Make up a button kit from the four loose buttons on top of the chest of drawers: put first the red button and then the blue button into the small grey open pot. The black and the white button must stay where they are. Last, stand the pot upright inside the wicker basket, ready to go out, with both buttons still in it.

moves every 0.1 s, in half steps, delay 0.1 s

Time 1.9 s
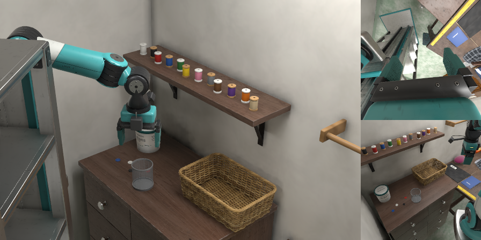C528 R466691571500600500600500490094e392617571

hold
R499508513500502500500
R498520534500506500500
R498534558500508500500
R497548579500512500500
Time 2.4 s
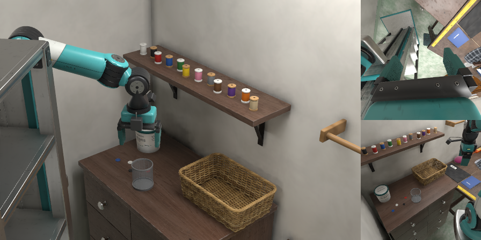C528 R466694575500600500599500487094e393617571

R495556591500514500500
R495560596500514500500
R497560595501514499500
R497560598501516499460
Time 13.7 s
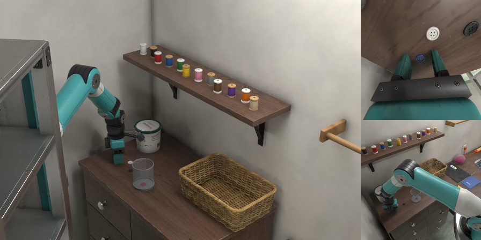C528 R432786693500600500521500402046e414674648

hold
hold
R500500500500500500460
R500500500500500500460
R500500500500500500460
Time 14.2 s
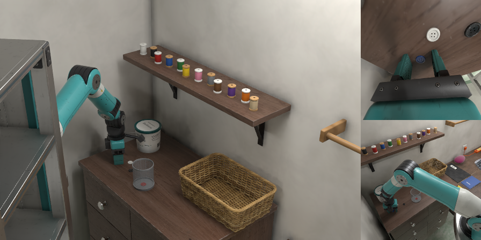C528 R432787693500600500521500402043e414675648

R500500500500500500479
hold
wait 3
R503478494
R508452486
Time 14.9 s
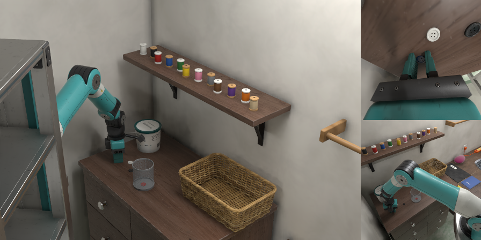C528 R432786693500600500521500402021e414675648

R523434467
R536428449
R546430433
R551436424
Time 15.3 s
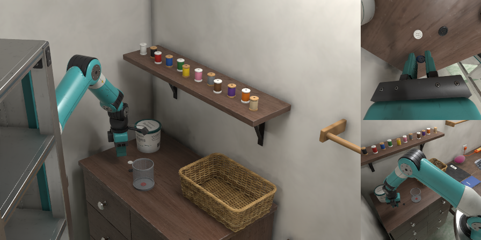C528 R437772685500600500521500402021e416663642

R552446420
R555450417
R558460414
R559470416
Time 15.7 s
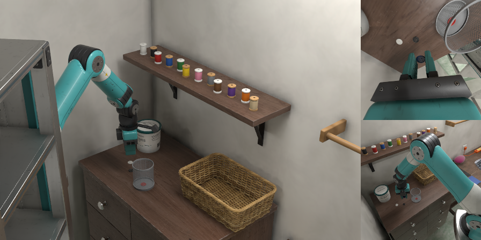C528 R449761667500600501521500402021e421650629

R554482424
R543494439
R528502458
R516504474
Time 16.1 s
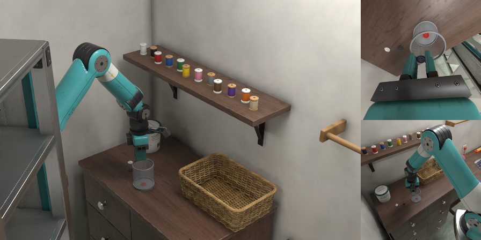C528 R459758652500600500521500402021e427645619

R509504487
R505504494
R503502497500502500500
hold
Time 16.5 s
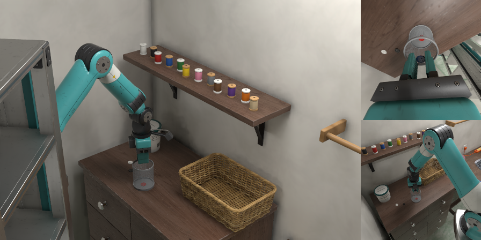C528 R461759650500600500521500402021e429645617

hold
hold
R500518500
R500540500
R500562500
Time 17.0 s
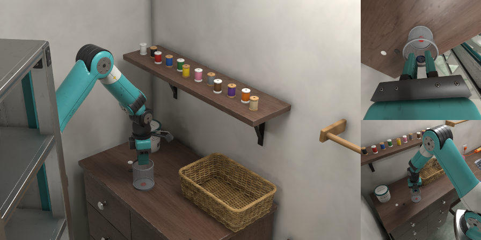C528 R461761650500600500520500402021e430646618

R500568500
R500556500
R499540501
R499522501
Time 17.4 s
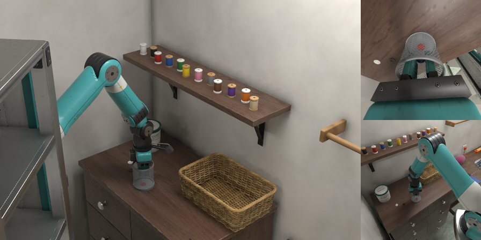C528 R461774650500600500520500402021e435655623

R500512500500500500515
R500506497500500500504
R500502500
hold
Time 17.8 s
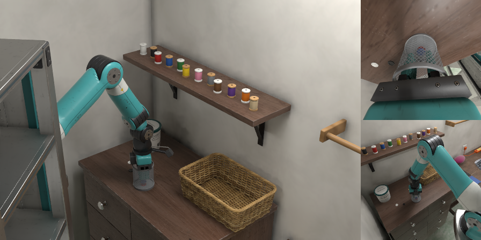C528 R461776650500600500520500402025e436657624

hold
hold
hold
R499480499
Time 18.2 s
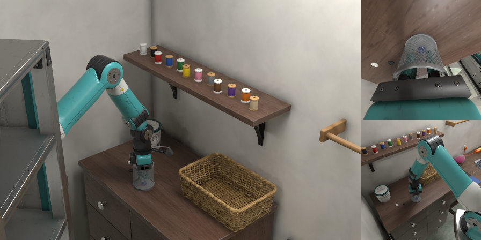C528 R461776650500600500520500402025e436657624

R499458499
R499438499
R500430500
R500440500
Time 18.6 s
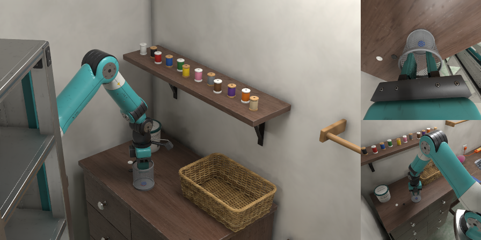C528 R461767650500600500520500402025e433651621

R500460500500500500540
R500476500499500501540
R500488500499500501540
R500496500500500500540
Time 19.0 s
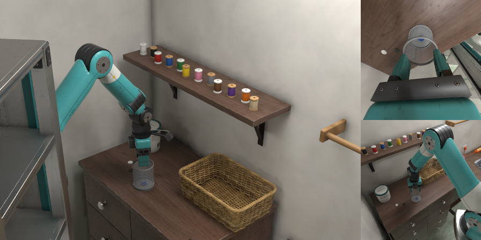C528 R461759650500600500520500402064e429645617

R500498500
hold
hold
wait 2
R497518500
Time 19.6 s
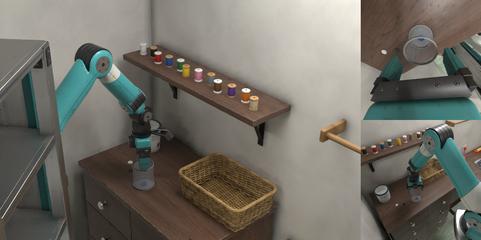C528 R461758650500600500520500402094e429645617

R496538502
R496556502
R497562500
R500552500
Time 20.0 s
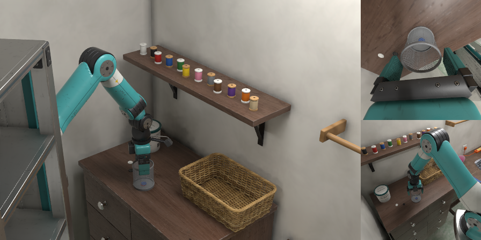C528 R460767650500600500520500402094e431649620

R500534500
R500516500
R500510500
R500504500
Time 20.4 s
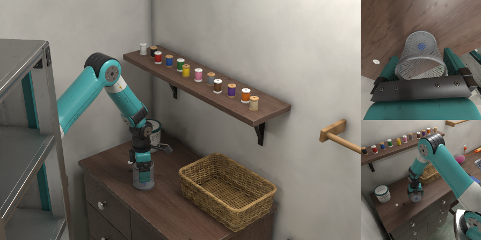C528 R460774650500600500520500402094e434655623

hold
hold
R499500499500500500476
hold
hold
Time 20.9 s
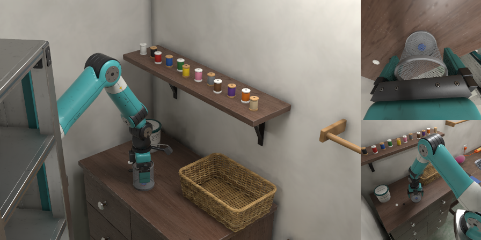C528 R460774650500600500520500402088e435655623

hold
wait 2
R501480501499498499500
R503456500500494497500
R513430495503490494500
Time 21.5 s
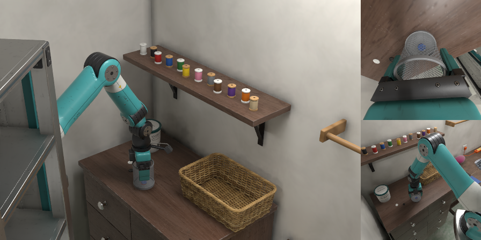C528 R461771650501600500521500402079e434654623

R525416491502486491500
R542412481502482489500
R556418475502482489500
R572428469504482490500
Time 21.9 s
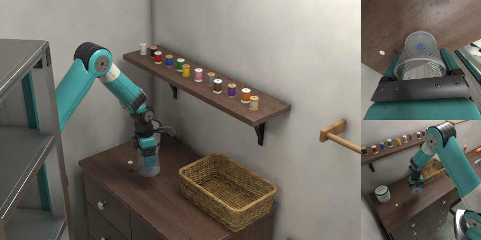C528 R467754647507600502532500405079e429643615

R582442464504480490500
R592456460505480488500
R595466460505482488500
R600476456505482488500
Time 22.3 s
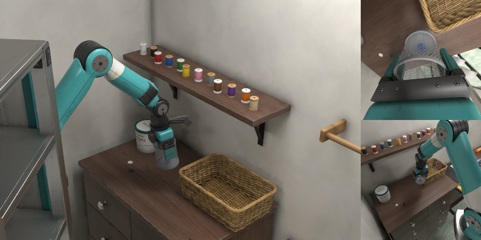C528 R485742639514599507545500411079e431639605

R596488458505480488500
R597494457505480488500
R593500458507482490500
R576504464507486493500
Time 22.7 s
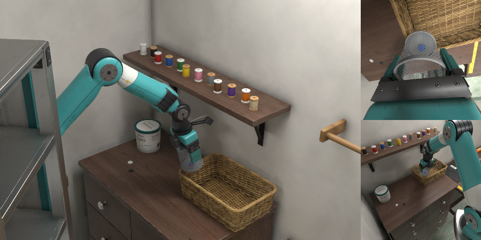C528 R506740630520597513558499418079e440642598

R561506472507488493500
R540504483
R525504491500498497500
R514502494
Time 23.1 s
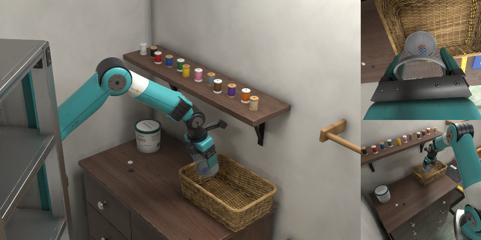C528 R518741625523596519563500423079e447647593

R507502495
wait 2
R500498500
hold
R501502499
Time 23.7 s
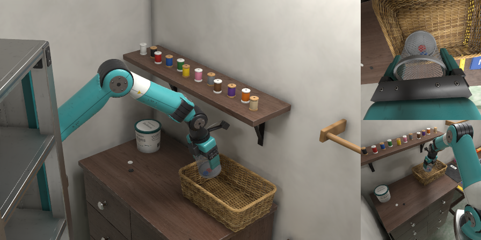C528 R519742624523596518563499423079e448649593

R504522501
R509544505500500503500
R515564511493500510500
R523574513485500519500
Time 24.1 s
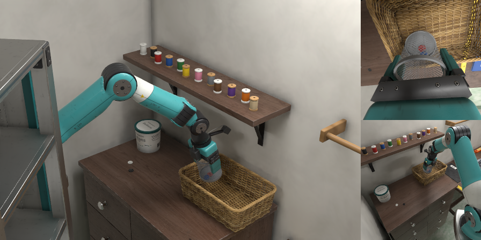C528 R521748625521596518563500423079e451652593

R529578519481500523500
R529574519481500523500
R525564515482500519500
R519554512488500513500
